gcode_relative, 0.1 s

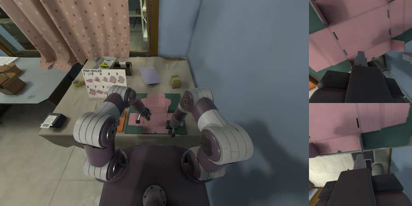R 318 -117 830, 1 14 -99, -2 -99 -14, 0. L 413 52 831, 0 -29 -96, -53 -81 24, 0. Base. Head 0 54. Camera 15 0 1624, 58 0 -81, 0 -100 0

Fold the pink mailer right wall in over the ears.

T1 G91 G1 X-4.3 Y-0.2 Z-1.6 A-1.1 B-0.1 C-0.1 S0.0
T2 G91 G1 X4.9 Y-5.7 Z-1.9 A-0.3 B-1.0 C-3.8 S0.0
